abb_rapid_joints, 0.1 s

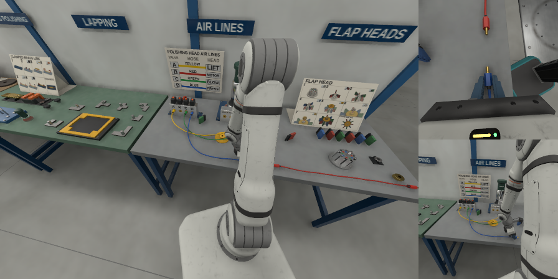R joints 15 25 137 -54 36 148, 361 -191 16, -19 -44 -88, -91 41 0, 17. Torso joints 495. Base. Head -15 48. Camera 0 130 665, 65 -17 -74, -25 -97 0
MoveAbsJ [15.3,25.0,136.6,-53.7,35.8,147.8], vmax, fine, tool0;
g_MoveTo 16.6;
Set_torso [495.0];
Set_base [0.0,0.0,0.0];
Set_head [-14.7,48.0];

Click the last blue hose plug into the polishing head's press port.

MoveAbsJ [15.3,24.6,136.6,-53.5,35.9,147.2], vmax, fine, tool0;
g_MoveTo 0.4;
